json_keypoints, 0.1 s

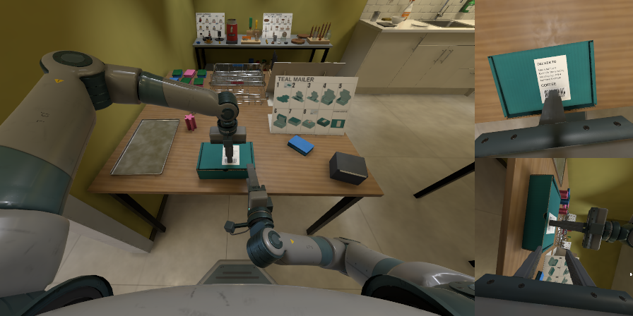R 460 -47 912, 97 8 -24, 24 2 97, 60. L 566 32 870, 1 0 -100, 1 -100 0, 0. Base. Head 0 50. Camera 131 0 1401, 64 0 -77, 0 -100 0
{"right": {"points": [343.7, -56.4, 941.0, 450.2, -48.0, 873.2, 469.5, -46.7, 951.2]}, "left": {"points": [564.4, 32.4, 990.1, 566.2, 22.0, 870.2, 566.0, 42.0, 870.1]}, "base": [0.0, 0.0, 0.000], "head": [-0.001, 0.873]}

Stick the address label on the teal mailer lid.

{"right": {"points": [344.0, -56.5, 940.9, 450.4, -48.1, 873.0, 469.7, -46.8, 951.0]}, "left": {"points": [563.3, 32.5, 985.4, 564.2, 22.1, 865.4, 564.1, 42.1, 865.4]}, "base": [-0.1, 0.0, 0.000]}
